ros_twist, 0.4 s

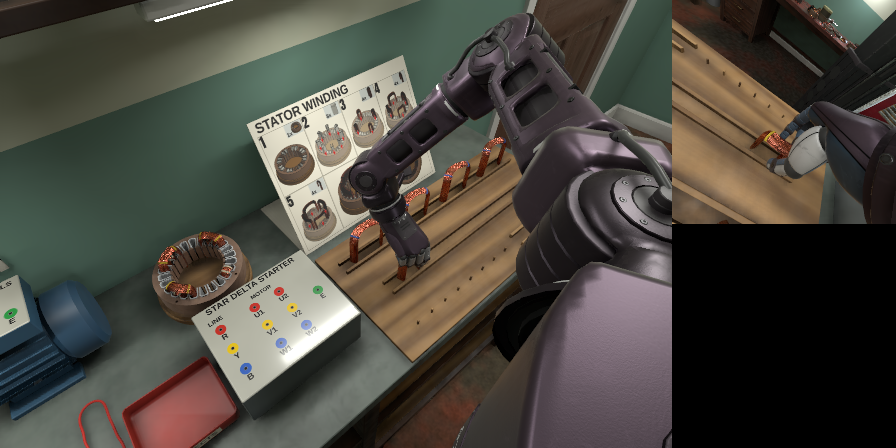R 251 -410 68, 2 -16 -99, -90 43 -8, 19, tips 12 17 104, 13 62 106, 5 37 62, -8 34 55, -18 33 50. Base. Camera 161 58 674, 32 -59 -74, -90 -43 -4

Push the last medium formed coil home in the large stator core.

twist: {linear: {x: 0.002, y: 0.000, z: 0.000}, angular: {x: 0.00, y: 0.00, z: 0.00}}
gripper: {position: 0.012}
thumb: {thumb_x: 0.000, thumb_y: 0.013, thumb_z: 0.000}
index: {index_x: 0.000, index_y: -0.013, index_z: 0.000}
middle: {middle_x: 0.000, middle_y: 0.000, middle_z: 0.000}
ring: {ring_x: 0.000, ring_y: 0.000, ring_z: 0.000}
little: {little_x: 0.000, little_y: 0.000, little_z: 0.000}
cmd_vel: {linear: {x: 0.000, y: 0.000}, angular: {z: 0.000}}
